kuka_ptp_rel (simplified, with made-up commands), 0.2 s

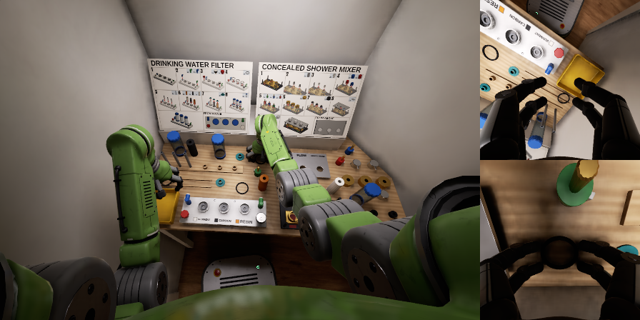R joints -3 28 11 42 150 97 73, 588 -166 1, 0 0 -100, 17 99 0, 52, tips 18 -34 133, 18 34 133, -18 34 133, -18 -34 133. L joints 2 -41 78 82 105 165 34, 387 206 217, 0 0 -100, -36 93 0, 42, tips 18 29 147, 18 -29 147, -18 -29 147, -18 30 147. Torso joints 827. Base. Camera 100 -8 838, 51 -6 -86, -12 -99 0

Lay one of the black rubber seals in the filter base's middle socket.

R: PTP_REL {A1 0.09, A2 0.16, A3 -0.15, A4 -0.18, A5 0.09, A6 -0.20, A7 0.00}
R: GRIP(51.4)
R: SET_thumb({thumb_x 0.0, thumb_y 0.4, thumb_z -1.0})
R: SET_index({index_x 0.0, index_y -1.5, index_z -1.0})
R: SET_middle({middle_x 0.0, middle_y -1.0, middle_z -0.7})
R: SET_ring({ring_x 0.0, ring_y 1.1, ring_z -1.1})
L: PTP_REL {A1 -0.01, A2 0.07, A3 0.00, A4 -0.08, A5 -0.01, A6 0.00, A7 0.01}
L: GRIP(42.3)
